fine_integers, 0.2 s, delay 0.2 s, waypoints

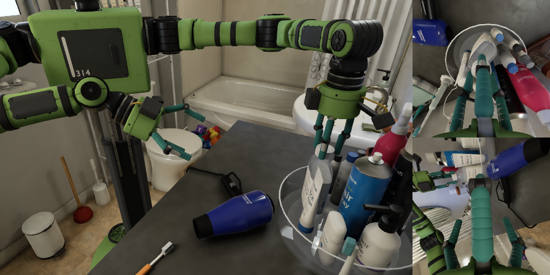R 419 198 206, 27 82 -50, 34 -57 -75, 102. L 508 478 195, 0 -1 -100, -62 78 -1, 37. Camera 896 98 515, -83 23 -52, 27 96 -1
41885,19784,20629,-21246,-2245,-5010,10196,50811,47795,19535,-10296,29660,-123,3681

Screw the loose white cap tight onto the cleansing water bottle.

41886,19774,20588,-21206,-2222,-4938,10193,50809,47753,19635,-10308,29694,-30,0
